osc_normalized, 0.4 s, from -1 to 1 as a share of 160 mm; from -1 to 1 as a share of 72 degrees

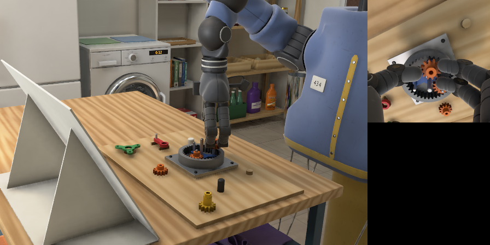R 610 49 63, -2 4 -100, 42 91 3, 22, tips 0 -22 158, 15 22 161, -15 22 159. Camera 1212 891 450, -50 -81 -31, -86 51 3

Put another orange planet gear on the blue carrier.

[-0.003, -0.003, -0.033, 0.006, 0.014, -0.060, 0.91, 0.000, 0.000, 0.000, 0.000, 0.000, 0.000, 0.000, 0.000, 0.000]
